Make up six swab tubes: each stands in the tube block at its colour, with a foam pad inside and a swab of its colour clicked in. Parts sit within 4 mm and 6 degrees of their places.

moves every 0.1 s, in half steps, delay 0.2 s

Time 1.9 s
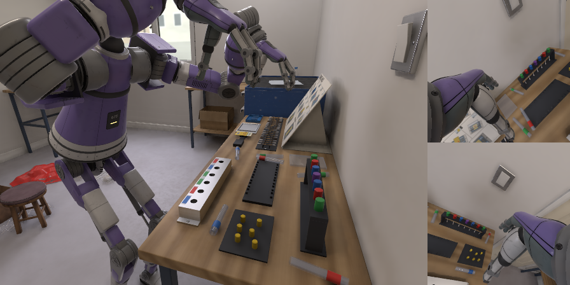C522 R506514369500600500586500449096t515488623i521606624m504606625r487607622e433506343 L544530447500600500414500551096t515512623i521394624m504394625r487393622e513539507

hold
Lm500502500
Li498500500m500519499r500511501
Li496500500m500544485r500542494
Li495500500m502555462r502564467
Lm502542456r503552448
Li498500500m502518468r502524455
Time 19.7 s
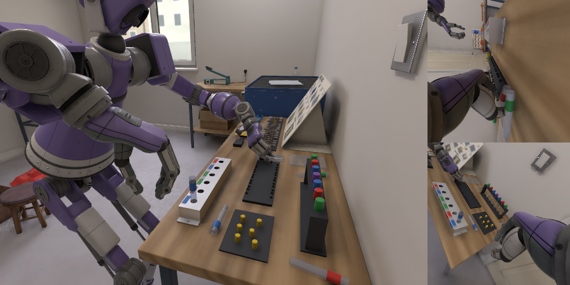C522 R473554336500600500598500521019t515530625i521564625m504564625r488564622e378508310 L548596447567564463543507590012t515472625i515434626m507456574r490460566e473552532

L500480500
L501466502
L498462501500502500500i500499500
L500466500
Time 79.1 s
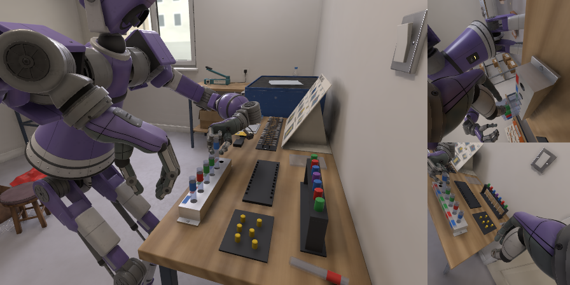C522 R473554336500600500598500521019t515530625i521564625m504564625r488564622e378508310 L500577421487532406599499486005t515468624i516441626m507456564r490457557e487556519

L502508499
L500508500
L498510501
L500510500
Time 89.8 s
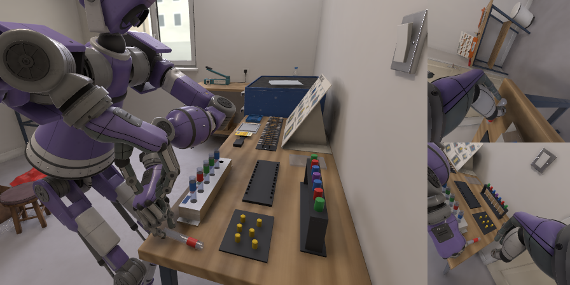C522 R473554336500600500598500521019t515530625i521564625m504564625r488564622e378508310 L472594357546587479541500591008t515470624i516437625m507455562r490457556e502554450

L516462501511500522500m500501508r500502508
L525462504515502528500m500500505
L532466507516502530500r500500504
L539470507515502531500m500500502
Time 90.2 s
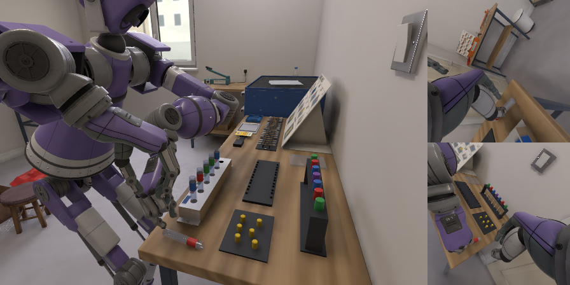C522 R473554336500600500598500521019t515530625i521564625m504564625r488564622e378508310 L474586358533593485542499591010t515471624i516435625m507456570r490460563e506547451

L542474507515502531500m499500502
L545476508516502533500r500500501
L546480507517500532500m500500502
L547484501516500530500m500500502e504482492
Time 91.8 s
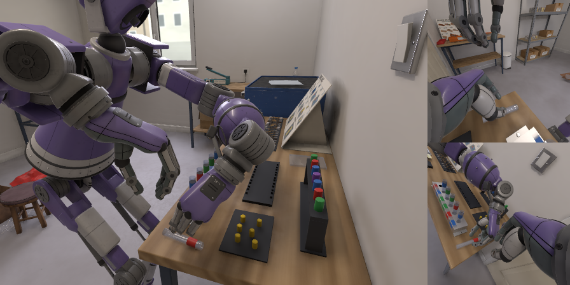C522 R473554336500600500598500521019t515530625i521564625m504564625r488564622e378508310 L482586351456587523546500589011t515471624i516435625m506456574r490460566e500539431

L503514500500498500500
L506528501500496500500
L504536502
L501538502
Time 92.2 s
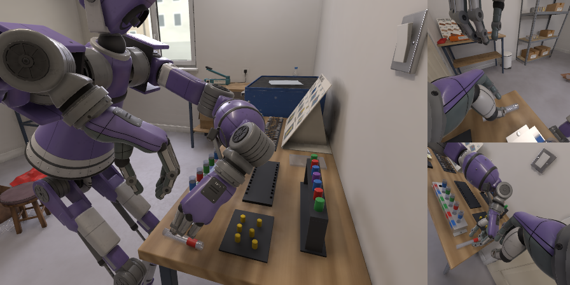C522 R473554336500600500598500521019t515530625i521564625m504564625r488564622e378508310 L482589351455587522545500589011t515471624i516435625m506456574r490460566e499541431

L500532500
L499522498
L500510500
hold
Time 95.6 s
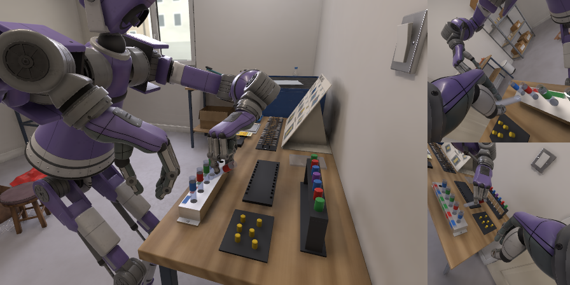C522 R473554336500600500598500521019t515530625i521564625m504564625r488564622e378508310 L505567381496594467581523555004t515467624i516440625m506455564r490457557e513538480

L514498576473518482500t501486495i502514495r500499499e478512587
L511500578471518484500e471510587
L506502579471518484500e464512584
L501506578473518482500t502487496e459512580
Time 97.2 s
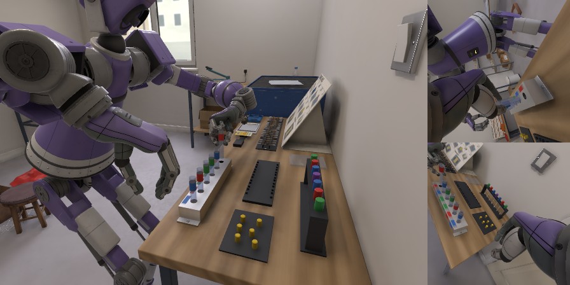C522 R473554336500600500598500520019t515530625i521564625m504564625r488564622e378508310 L504575432503548412600499504005t516467624i516440625m506455563r490456556e483544530

hold
hold
L499500498501500502500
L499500498504500502500
L499504498
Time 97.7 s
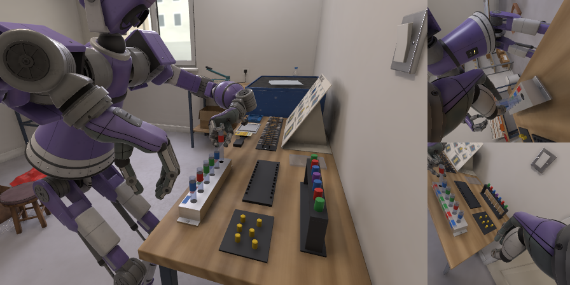C522 R473554336500600500598500521019t515530625i521564625m504564625r488564622e378508310 L504575432503548412600500504004t516467624i516440625m506456565r490458558e483544530

L499508498
L500508500
L501506502
L500506500
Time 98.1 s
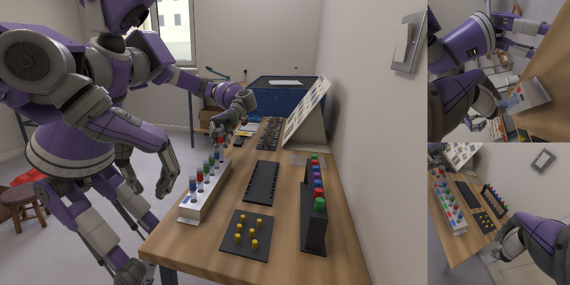C522 R473554336500600500598500521019t515530625i521564625m504564625r488564622e378508310 L503576432503550413600500503004t516467624i516440625m506456565r490458558e484544530

hold
L500504500
L500504500
L500506500
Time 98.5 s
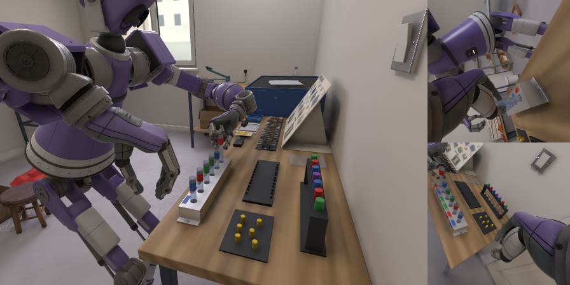C522 R473554336500600500598500521019t515530625i521564625m504564625r488564622e378508310 L503577432503550413600500503004t516467624i516440625m506456565r490458558e484545530

L500508500
L501510502
L503510500
L502510499
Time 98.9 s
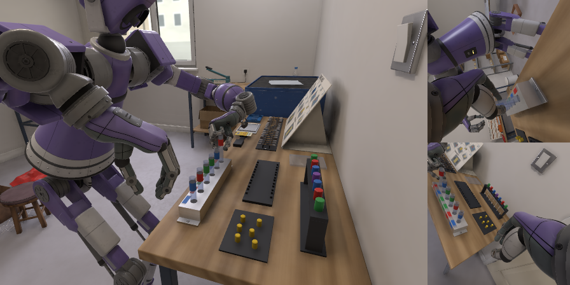C522 R473554336500600500598500521019t515530625i521564625m504564625r488564622e378508310 L503579432503550413600500503004t516467624i516440625m506456565r490458558e483545529

L499510498e503498498
L499510498
L500510500
L500512500
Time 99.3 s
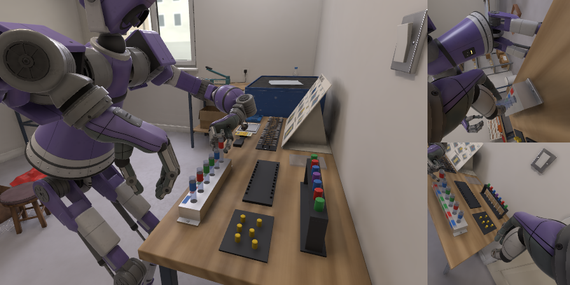C522 R473554336500600500598500521019t515530625i521564625m504564625r488564622e378508310 L503581431503550413600500503004t516467624i516440625m506456565r490458558e484545529

L500510500
L500510500
L500510500
L500510500
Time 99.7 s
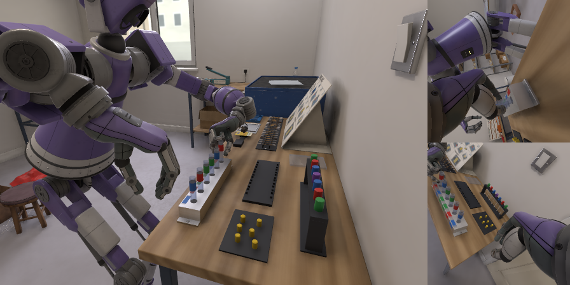C522 R473554336500600500598500521019t515530625i521564625m504564625r488564622e378508310 L503583431503550413600500503004t516467624i516440625m506456565r490458558e483546529

L500510500
hold
hold
Lt502493499i501508498
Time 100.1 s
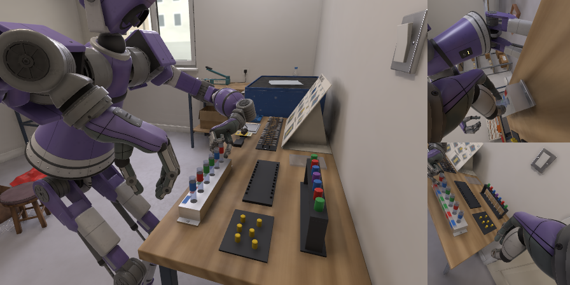C522 R473554336500600500598500521019t515530625i521564625m504564625r488564622e378508310 L503585431503549413600500503004t515467624i516440625m506456565r490458558e483547528

L500502500t502491498i501509497m500500499r500500499
Lt501493499i501507498
L500502500500498500500t500498499i500502499
L500502500500496500500t500501500i500499500m500500501r500500501
L498502501501496502500i500499500r500500501
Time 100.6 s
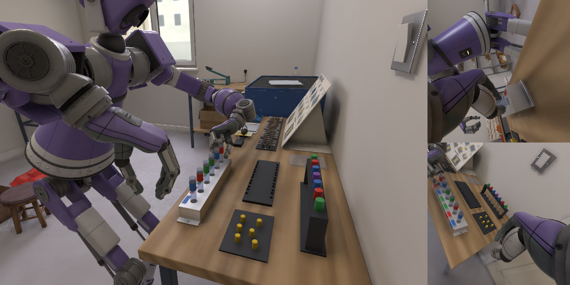C522 R473554336500600500598500521019t515530625i521564625m504564625r488564622e378508310 L504585431503549413600500504004t515467624i516440625m507456564r490458557e483547529

L498500501500494500500
L499500498500494500500
L500498503500494500500
L500490517
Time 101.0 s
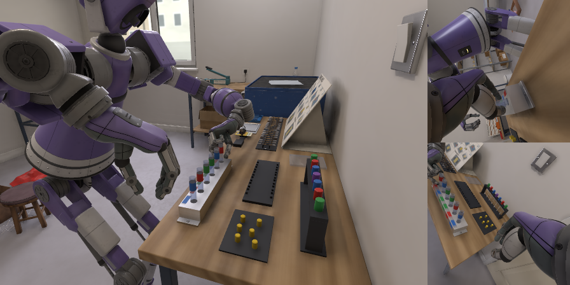C522 R473554336500600500598500521019t515530625i521564625m504564625r488564622e378508310 L503585432507550414600501508006t515469624i516438625m507456565r490458558e482546530

L499478533t500500499
L497462548504500502500i500499500
L500446549510496503500t500501500m500501503r500501504
L504422519519492506500i499498500m500502504r500501505
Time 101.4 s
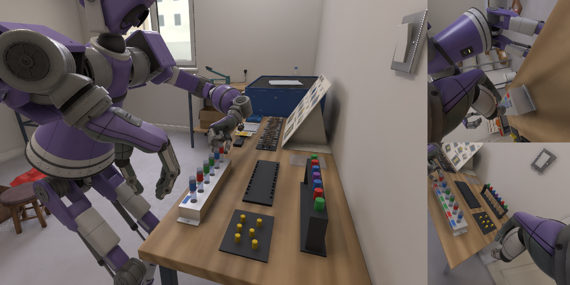C522 R473554336500600500598500521019t515530625i521564625m504564625r488564622e378508310 L503581438508551414599501510006t515468623i516438625m507456565r490458558e479540535

L508406480529490509500t500501501m500500507r500502506
L512420438532488511500t500501501r500501504e559506456
L516446408531486510500r500501503e582522422
L519464391531486510500m500500502e594524397
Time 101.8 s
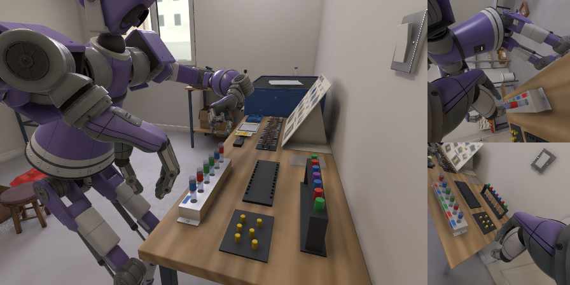C522 R473554336500600500598500520019t515530625i521564625m504564625r488564622e378508310 L505564436511566426598504518008t515470624i515436625m507457571r490460564e484535533

L517480385532486511500m500500502e592516381
L515492386531486513500e581504375
L517500385531486510500e569494368
L518510387531486510500e554486369
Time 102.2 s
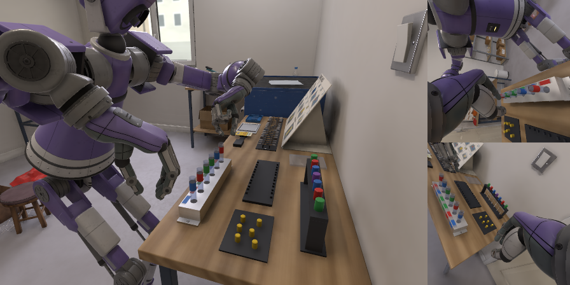C522 R473554336500600500598500520019t515530625i521564625m504564625r488564622e378508310 L509560412511583445596507529009t515470625i515436625m507457574r490460566e504539508

L515518386531486510500e541482364
L515526386531486510500e527482364
L514536392531486510500e512482364
L515550396531484510500
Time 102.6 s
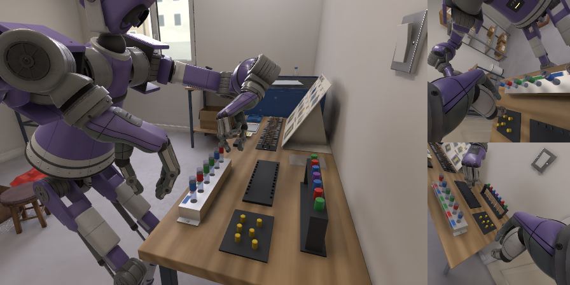C522 R473554336500600500598500520019t515530625i521564625m504564625r488564622e378508310 L513563389508594468592505539009t515470625i515436625m507456574r490460566e514535478

L514560405531484510500
L511568426529488509500
L508570448522490507500
L505558472515492504500
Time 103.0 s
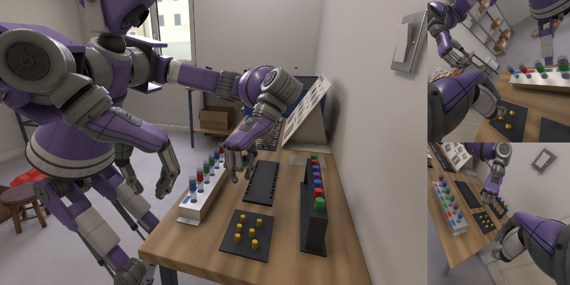C522 R473554336500600500598500520019t515530625i521564625m504564625r488564622e378508310 L515575369502600492587502549009t515470625i515436625m507456574r490460566e511533450

L502540489510494503500
L500520497
L500508500
hold
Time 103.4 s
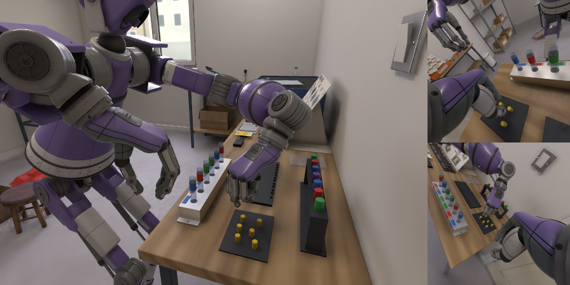C522 R473554336500600500598500521019t515530625i521564625m504564625r488564622e378508310 L516583366500600500585500553009t515470625i515436625m507456574r490460566e507534441

hold
L500516500
L501532502e499502498
L500538500e498498497
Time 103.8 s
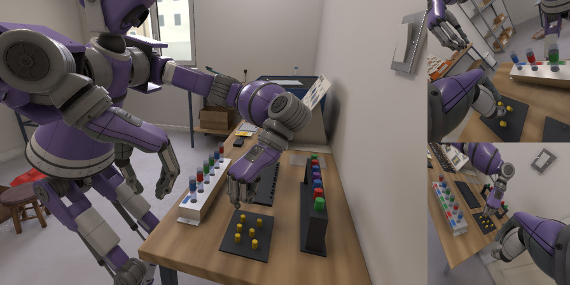C522 R473554336500600500598500521019t515530625i521564625m504564625r488564622e378508310 L516585366500600500585500553009t515470625i515436625m507456574r490460566e507535441

L501538502e499500496
L498532501e499504496
L500518500e499502498
L500508500
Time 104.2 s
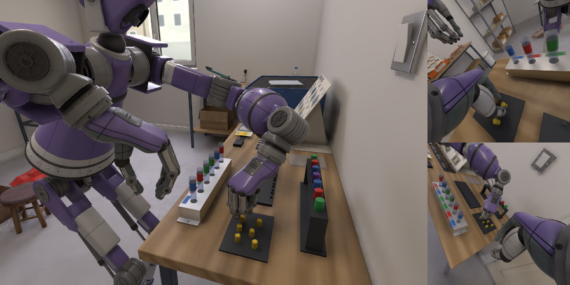C522 R473554336500600500598500521019t515530625i521564625m504564625r488564622e378508310 L516593366500600500585500553009t515470625i515436625m507456574r490460566e507535440

hold
hold
hold
L500500500502498499500t500494500i500504500
L502500499502496499500
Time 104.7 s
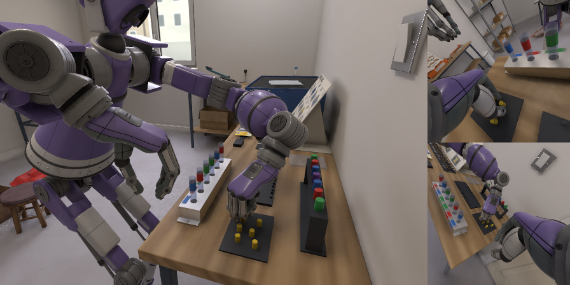C522 R473554336500600500598500521019t515530625i521564625m504564625r488564622e378508310 L516594366500600500585500553009t515470625i515436625m507456574r490460566e506535440

L502500499500496500500t500494500i500505500
Lt500495500i500505500
Lt500495500i500505500
L498498501t500497499i500503499
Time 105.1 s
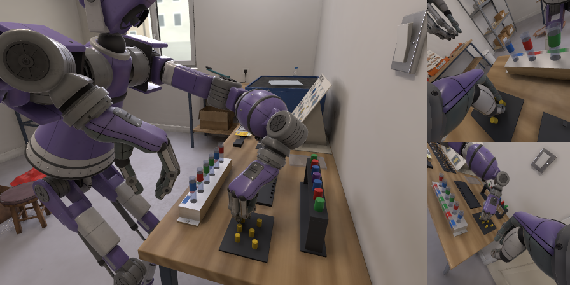C522 R473554336500600500598500521019t515530625i521564625m504564625r488564622e378508310 L516594366500600500584500555001t515464625i516441626m507456574r490460566e507535441

L498486501t501493497i501506497m500500498r500500499
L498468501t502489496i502510496m500500497r500500497
L488440504500496500500t502488496i502511496
L473418507500492500500m500500497r500500497
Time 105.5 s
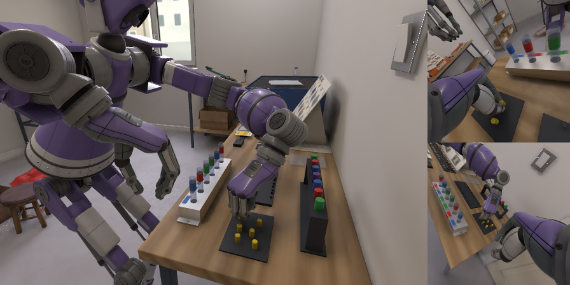C522 R473554336500600500598500521019t515530625i521564625m504564625r488564622e378508310 L516590366500600500584500555000t515463624i516442625m507456573r490460565e508534442

L452412515500490500500t501488496i502512496m500500497r500500497e528460554
L431420524498488501500m500500497e528460561
L417434529500488503500m500500497r500500497
L409444527500490503500m500500497r500499497
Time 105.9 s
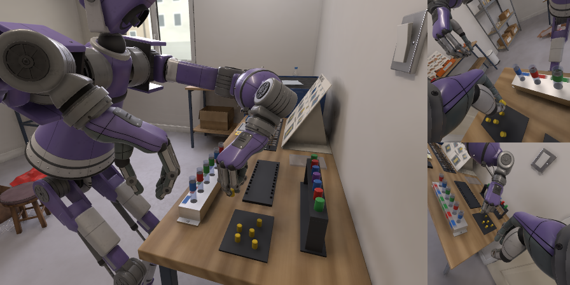C522 R473554336500600500598500521019t515530625i521564625m504564625r488564622e378508310 L506573369501600500580499561000t515463624i516442625m507456569r490460561e513526453

L414464527500492503500
L427482522501492502500m500500497r500499498
L456502514e503492515
L486516505e500506503
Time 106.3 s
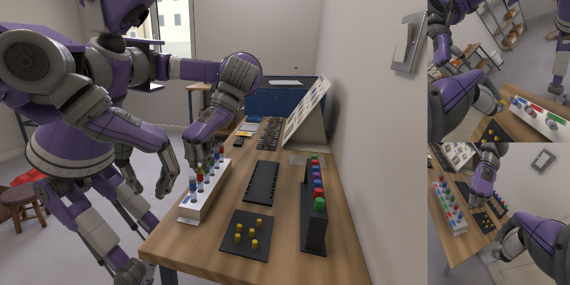C522 R473554336500600500598500521019t515530625i521564625m504564625r488564622e378508310 L488564375501600500575500566000t515463624i516442625m507456566r490459558e515522461

L497514500m500499498r500499499e500510503
L499508498498500501500e500504500
hold
hold
